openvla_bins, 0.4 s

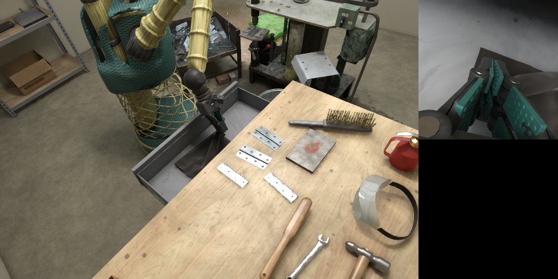R 50 -51 1113, 46 79 41, -68 61 -40, 2. Camera 1673, -13 -62 -77

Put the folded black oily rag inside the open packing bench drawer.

144 138 129 115 139 121 1
